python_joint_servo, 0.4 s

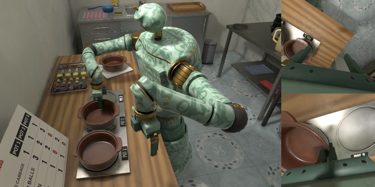R joints 93 24 -87 110 -134 111 71, 439 -51 76, 1 2 -100, -36 -93 -3, 8. L joints 137 81 -101 113 159 -141 88, 400 421 253, 0 0 -100, 0 100 0, 110. Torso joints 243. Base. Camera 613 823 794, -35 -72 -60, -89 45 -1
right.servo_j([1.624, 0.418, -1.515, 1.926, -2.341, 1.934, 1.239])
right.gripper.move(0.008)
left.servo_j([2.386, 1.421, -1.764, 1.972, 2.773, -2.458, 1.538])
left.gripper.move(0.110)
torso.move(0.243)
base.move(0.000, 0.000, 0.000)

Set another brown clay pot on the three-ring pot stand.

right.servo_j([1.612, 0.434, -1.503, 1.944, -2.346, 1.913, 1.248])
right.gripper.move(0.000)
left.servo_j([2.389, 1.423, -1.763, 1.974, 2.777, -2.462, 1.542])
